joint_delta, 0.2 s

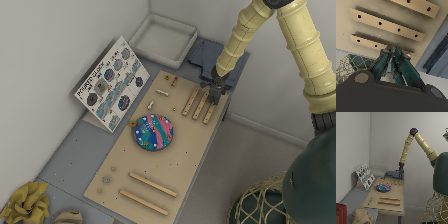R joints 146 23 -24 130 -24 -11 11, 479 -473 75, 0 0 -100, -32 -95 0, 8. Torso joints 669. Base. Camera 616 369 1336, 7 -51 -86, -99 -11 -1

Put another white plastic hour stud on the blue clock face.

R526486516495508462501492 B500500500
